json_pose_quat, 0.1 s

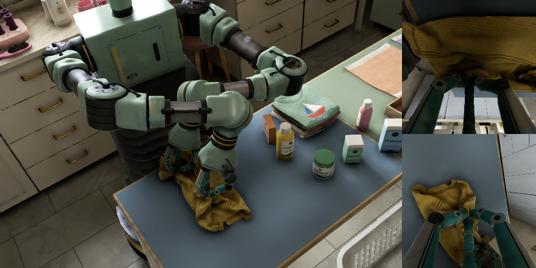R 540 -11 903, 6 -42 -91, -67 -69 27, 2, tips 0 -11 144, 8 3 143, -7 3 143. L 383 -39 853, 5 -42 -91, 79 57 -21, 2, tips 0 10 144, 8 -4 143, -8 -4 143. Base. Camera 1124 -199 1704, -68 23 -70, 43 89 -12
{"right": {"position": [0.540, -0.011, 0.903], "rotation": [0.189, 0.914, -0.344, 0.105], "gripper": 0.002, "thumb": [0.000, -0.011, 0.144], "index": [0.008, 0.003, 0.143], "middle": [-0.007, 0.003, 0.143]}, "left": {"position": [0.383, -0.039, 0.853], "rotation": [0.118, 0.428, 0.877, -0.180], "gripper": 0.002, "thumb": [0.000, 0.010, 0.144], "index": [0.008, -0.004, 0.143], "middle": [-0.008, -0.004, 0.143]}, "base": [0.000, 0.000, 0.000]}

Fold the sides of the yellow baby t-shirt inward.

{"right": {"position": [0.539, -0.006, 0.908], "gripper": 0.006, "thumb": [0.000, 0.004, 0.135], "index": [-0.012, -0.007, 0.129], "middle": [0.013, -0.007, 0.129]}, "left": {"gripper": 0.004, "thumb": [0.000, -0.005, 0.135], "index": [-0.011, 0.007, 0.129], "middle": [0.011, 0.006, 0.129]}}
